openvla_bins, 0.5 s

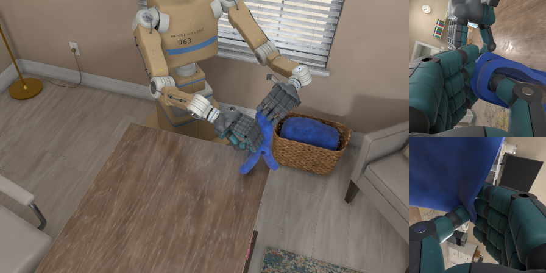R 197 22 1539, 84 54 -8, 35 -64 -68, 2, tips 0 -25 177, 43 2 183, 14 2 183, -14 2 183, -43 2 183. L 261 -91 1621, -64 67 -38, -22 32 92, 2, tips 0 19 180, 43 -8 184, 14 -8 184, -14 -8 184, -43 -8 184. Camera 2145, 0 -68 -73

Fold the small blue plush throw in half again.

163 123 129 132 141 131 0 128 128 128 128 128 128 128 128 128 128 128 128 128 128 128 162 124 128 128 121 120 0 128 128 128 128 128 128 128 128 128 128 128 128 128 128 128
